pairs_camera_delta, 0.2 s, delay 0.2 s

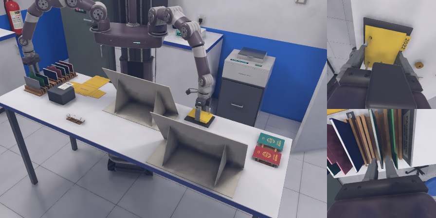R -851 -238 1769, 5 85 53, -47 48 -74, 24. L 216 31 1545, -4 82 56, -49 48 -73, 89. Base. Camera 915, 3 -83 -56

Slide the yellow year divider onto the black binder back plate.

R: position x=+0 y=+2 z=+2 rotation rx=+0.0 ry=-0.1 rz=+0.2 | L: position x=+0 y=+6 z=+5 rotation rx=-0.2 ry=+0.0 rz=+0.0 grip=-11 | base forward=+0 left=+0 turn_left=+0.0
